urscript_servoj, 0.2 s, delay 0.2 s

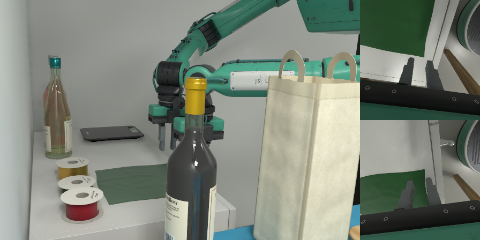R joints 56 16 -85 66 60 -72 -37, 628 -74 59, 2 0 -100, -100 1 -2, 23. L joints 39 16 -53 69 39 -85 129, 629 124 62, 2 0 -100, -100 1 -2, 23. Torso joints 848. Camera 964 813 341, -38 -90 -21, -92 38 4
servoj([0.9692, 0.2797, -1.4761, 1.1471, 1.0425, -1.2606, -0.6385]) # right
rq_move(201) # right
servoj([0.6864, 0.2767, -0.9316, 1.2078, 0.6734, -1.4864, 2.2434]) # left
rq_move(201) # left
set_torso([0.848])

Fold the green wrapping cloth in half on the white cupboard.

servoj([0.9256, 0.2355, -1.4823, 1.0438, 1.0221, -1.1971, -0.6761]) # right
servoj([0.6647, 0.2402, -0.9388, 1.1033, 0.6475, -1.4008, 2.2103]) # left
